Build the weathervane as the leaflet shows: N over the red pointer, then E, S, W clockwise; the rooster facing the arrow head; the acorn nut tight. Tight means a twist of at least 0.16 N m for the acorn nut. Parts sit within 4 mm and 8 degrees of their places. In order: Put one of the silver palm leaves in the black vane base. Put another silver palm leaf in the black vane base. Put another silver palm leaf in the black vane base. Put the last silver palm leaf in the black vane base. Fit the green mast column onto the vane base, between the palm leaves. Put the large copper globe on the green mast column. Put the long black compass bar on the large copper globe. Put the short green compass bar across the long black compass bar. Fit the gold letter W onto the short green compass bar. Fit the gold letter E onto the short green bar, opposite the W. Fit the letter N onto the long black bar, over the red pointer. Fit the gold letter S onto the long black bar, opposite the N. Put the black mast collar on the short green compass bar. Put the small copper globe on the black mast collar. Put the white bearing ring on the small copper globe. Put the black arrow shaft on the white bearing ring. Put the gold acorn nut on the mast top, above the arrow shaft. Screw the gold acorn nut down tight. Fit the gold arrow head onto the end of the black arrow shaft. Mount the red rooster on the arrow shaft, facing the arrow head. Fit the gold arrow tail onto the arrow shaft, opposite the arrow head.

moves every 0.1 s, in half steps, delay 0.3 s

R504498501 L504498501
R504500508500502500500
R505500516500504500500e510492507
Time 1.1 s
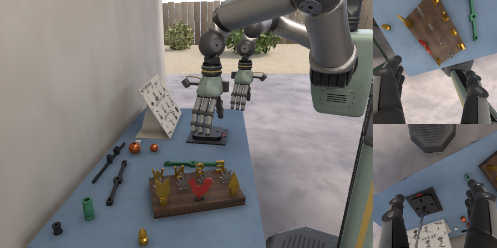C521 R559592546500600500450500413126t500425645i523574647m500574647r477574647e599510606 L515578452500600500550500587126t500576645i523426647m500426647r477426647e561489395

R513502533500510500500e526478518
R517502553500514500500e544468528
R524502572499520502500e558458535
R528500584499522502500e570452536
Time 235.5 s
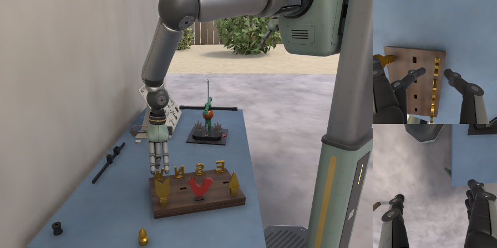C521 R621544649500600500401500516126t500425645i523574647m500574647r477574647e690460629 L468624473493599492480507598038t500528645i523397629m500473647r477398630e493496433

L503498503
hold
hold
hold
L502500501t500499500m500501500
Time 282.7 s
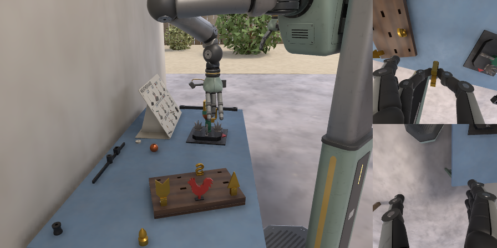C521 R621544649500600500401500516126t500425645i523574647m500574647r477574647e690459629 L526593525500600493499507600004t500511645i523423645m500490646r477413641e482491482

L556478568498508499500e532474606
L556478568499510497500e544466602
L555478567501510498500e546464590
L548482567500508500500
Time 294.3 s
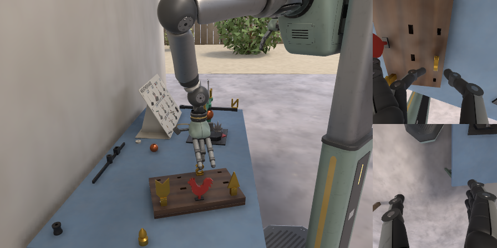C521 R621544649500600500401500516126t500425645i523574647m500574647r477574647e690460629 L507626481501600494480506598036t500528645i523397629m500474647r477397629e492499436

L501510498t500499500i500500501m500502500r500500501
L503510499t500498499m500504499
L503510499t500500501m500498501
L501510498
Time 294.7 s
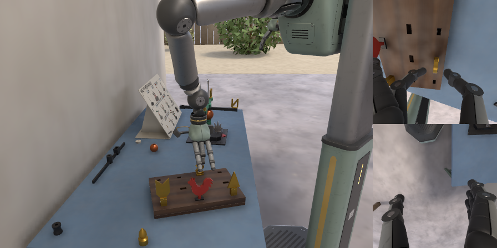C521 R621544649500600500401500516126t500425645i523574647m500574647r477574647e690460629 L507629482501600494480506598031t500526644i523398629m500477646r477398630e491500438

L501510498i500499499r500499499
L501510498
L503510499r500498498
L503510499e501510503
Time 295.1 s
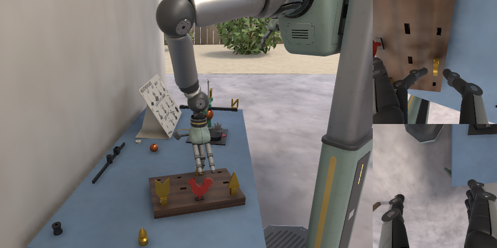C521 R621544649500600500401500516126t500425645i523574647m500574647r477574647e690460629 L507631481501600494480506598032t500526645i523399630m500477647r477399631e491501439

L501510498i500498498
L501510496
L500508500
L501510498
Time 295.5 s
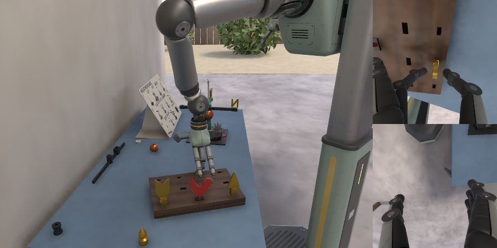C521 R621544649500600500401500516126t500425645i523574647m500574647r477574647e690459629 L507634481501600494480506598032t500526645i523399631m500476647r477399631e491503440

L503508499
hold
hold
hold
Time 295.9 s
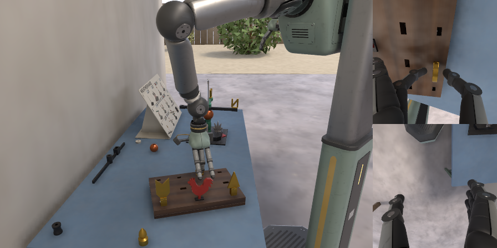C521 R621544649500600500401500516126t500425645i523574647m500574647r477574647e690460629 L507636481501600494480506598032t500526645i523399631m500476647r477399631e491504441

Lt500495500i500498498m500504500r500498498
Lt500494500m500505500
Lt500494500m500505500
Lt500494500i500498498m500505500
Lt500494500m500505500
